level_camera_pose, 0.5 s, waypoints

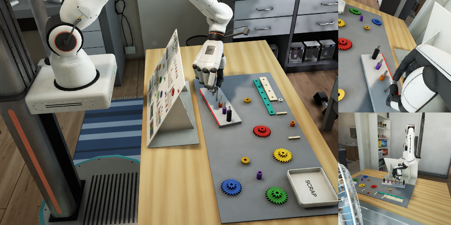R 137 763 1078, 9 99 -10, -49 -5 -87, 1, tips 24 49 154, 26 81 156, 9 62 96, -14 58 86, -31 57 78. Base. Camera 842, -5 63 78, 100 7 0
R534691519509599490451495413001t500500500i500500500m500500500r500500500l500500500 B500500500

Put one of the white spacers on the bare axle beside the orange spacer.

R534693519509599490451495413000t500503499i500498499m500500501l500500501
